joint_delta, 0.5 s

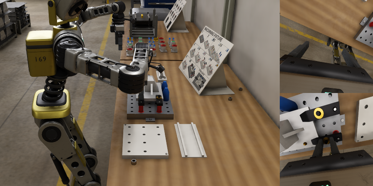R joints 82 51 -83 126 86 -94 86, 347 -167 87, 0 0 -100, -19 -98 0, 23. L joints 90 80 -71 126 101 -105 47, 322 321 182, 0 0 -100, 0 -100 0, 110. Torso joints 432. Base. Camera 58 -1453 690, 20 89 -41, 98 -21 2

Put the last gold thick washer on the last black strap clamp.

R500501499500499500500515 B500500500
